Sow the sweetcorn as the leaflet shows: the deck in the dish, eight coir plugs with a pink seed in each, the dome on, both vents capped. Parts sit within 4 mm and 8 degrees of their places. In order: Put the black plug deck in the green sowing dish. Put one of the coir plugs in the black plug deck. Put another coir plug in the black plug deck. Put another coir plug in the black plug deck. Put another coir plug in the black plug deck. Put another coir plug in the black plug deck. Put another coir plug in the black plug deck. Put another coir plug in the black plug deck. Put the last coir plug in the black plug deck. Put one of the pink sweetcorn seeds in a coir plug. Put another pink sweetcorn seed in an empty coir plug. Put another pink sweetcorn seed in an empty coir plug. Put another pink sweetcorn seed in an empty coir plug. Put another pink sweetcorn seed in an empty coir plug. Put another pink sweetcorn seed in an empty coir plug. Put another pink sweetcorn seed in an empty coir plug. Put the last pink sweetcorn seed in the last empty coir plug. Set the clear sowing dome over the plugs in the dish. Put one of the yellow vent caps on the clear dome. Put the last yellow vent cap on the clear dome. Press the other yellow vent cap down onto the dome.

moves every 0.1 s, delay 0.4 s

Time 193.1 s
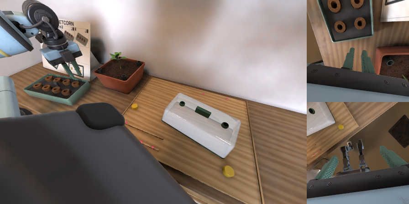C548 R559537239500600500570500428110e609519194 L415573353496600504563499577020e367533294 E546548

L546498484501512500500
L546497484501512501500
L547497484501512501500
L548497485500512500500
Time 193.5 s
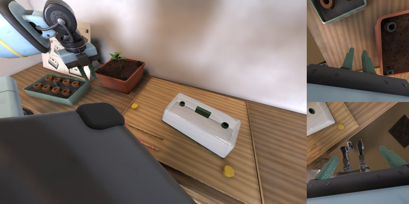C548 R559537239500600500570500428110e609519194 L435572346495600506577500564025e371533304 E546548

L549498488500512500500
L549499493501512500503e548509538
L549500499501511500500
L549500503501510500497e551506528
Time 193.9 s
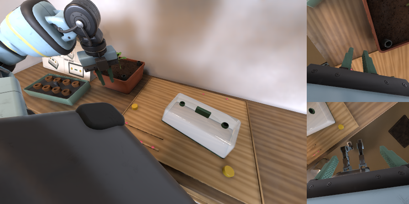C548 R559537239500600500570500428110e609519194 L455570339495599509587500549025e382536319 E546548

L548502505501509500500e549502522
L548501508501509500497e545494517
L550502509501509500500e543487514
L549502511502509500500e542485510
